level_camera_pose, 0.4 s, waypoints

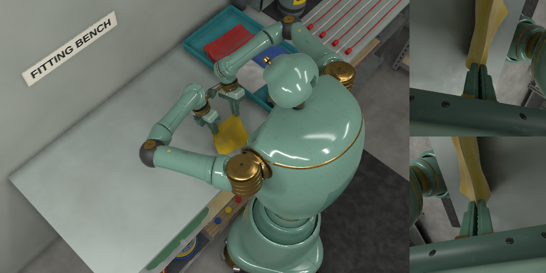R 134 1469 945, 22 90 -38, -65 43 63, 3. L 49 1465 859, 39 90 -20, 65 -43 -63, 2. Base. Camera 2330, 1 87 49, 100 -1 0
R534867486522590462435543563003 L512866465539590480565457437002 B500500500

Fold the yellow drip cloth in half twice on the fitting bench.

R527874492522590462435543563005 L506872471539590480565458437005
